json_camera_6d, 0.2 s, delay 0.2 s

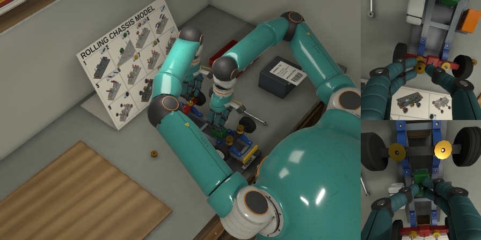R 127 13 1611, 0 68 74, -62 58 -53, 5, tips 0 -12 145, 12 10 147, -12 11 147. L 34 -84 1662, 1 68 74, -49 65 -58, 12, tips 0 15 145, 12 -14 147, -12 -14 146. Base. Camera 1315, -1 -67 -74
{"right": {"position": [0.127, 0.013, 1.611], "rotation": [0.784, 0.458, -0.420, -0.621, 0.576, -0.531], "gripper": 0.005, "thumb": [0.000, -0.012, 0.145], "index": [0.012, 0.010, 0.147], "middle": [-0.012, 0.011, 0.147]}, "left": {"position": [0.034, -0.084, 1.662], "rotation": [0.873, 0.350, -0.339, -0.487, 0.649, -0.585], "gripper": 0.012, "thumb": [0.000, 0.015, 0.145], "index": [0.012, -0.014, 0.147], "middle": [-0.012, -0.014, 0.146]}, "base": [0.000, 0.000, 0.000]}

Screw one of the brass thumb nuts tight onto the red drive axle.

{"right": {"position": [0.127, 0.020, 1.619], "rotation": [0.784, 0.453, -0.424, -0.621, 0.583, -0.525], "gripper": 0.017, "thumb": [0.000, -0.012, 0.145], "index": [0.012, 0.021, 0.151], "middle": [-0.012, 0.021, 0.151]}, "left": {"position": [0.034, -0.081, 1.668], "rotation": [0.873, 0.353, -0.336, -0.487, 0.654, -0.579], "gripper": 0.001, "thumb": [0.000, 0.001, 0.139], "index": [0.012, -0.002, 0.142], "middle": [-0.012, -0.004, 0.143]}, "base": [0.000, 0.000, 0.000]}
